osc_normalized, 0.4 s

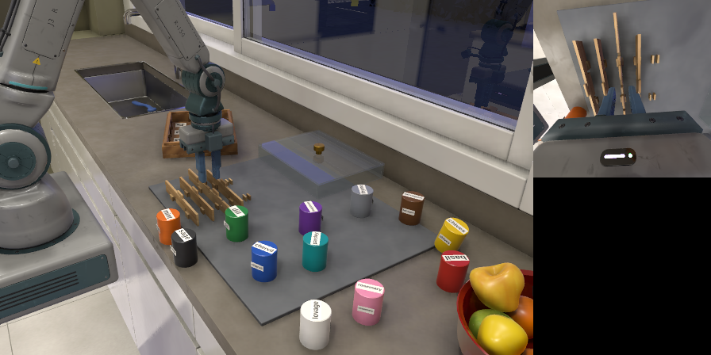R 436 18 72, 0 0 -100, 100 -4 0, 23. Base. Camera 12 -847 563, 49 74 -46, 83 -56 0

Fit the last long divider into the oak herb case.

[-0.010, -0.002, -0.208, 0.000, 0.000, 0.000, 0.57, 0.000, 0.000, 0.000]
